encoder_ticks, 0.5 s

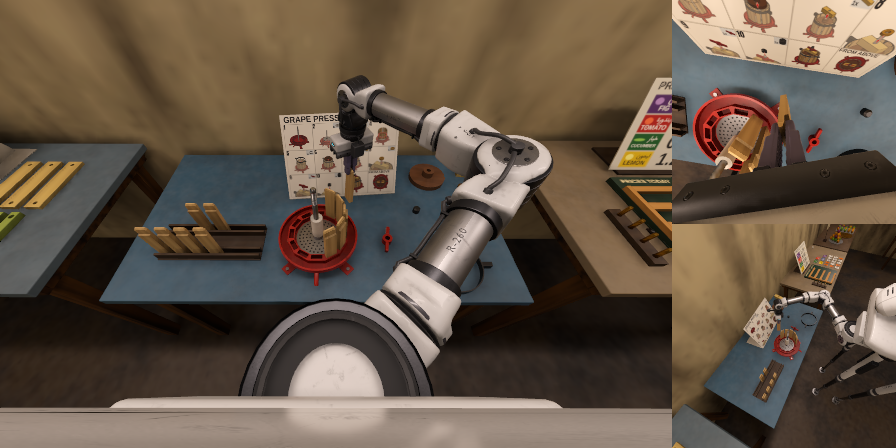R joints 49 101 -96 89 -79 85 13, 799 -42 972, 0 0 -100, 44 -90 0, 7. Torso joints 681. Base. Head 0 54. Camera 243 0 1463, 58 0 -81, 0 -100 0
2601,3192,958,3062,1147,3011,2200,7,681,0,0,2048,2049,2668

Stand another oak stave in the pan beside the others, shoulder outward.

2540,3189,998,3112,1141,3041,1766,0,682,0,0,2048,2049,2667
